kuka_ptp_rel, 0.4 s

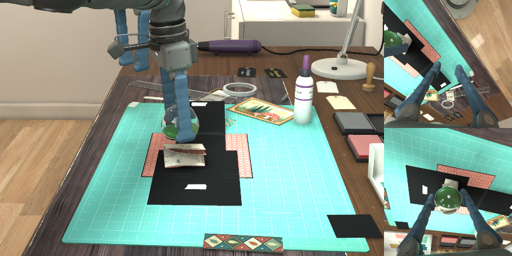R joints 81 1 -99 69 107 -91 87, 564 84 86, 9 1 -100, -18 98 0, 66. L joints 97 53 -108 109 -118 92 -121, 493 266 160, 0 0 -100, -51 86 0, 40. Camera 463 -864 475, 12 92 -38, 99 -13 -1

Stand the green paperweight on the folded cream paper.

R: PTP_REL {A1 -0.58, A2 -0.32, A3 -1.45, A4 0.82, A5 -0.58, A6 0.74, A7 7.35}
R: GRIP(55.9)
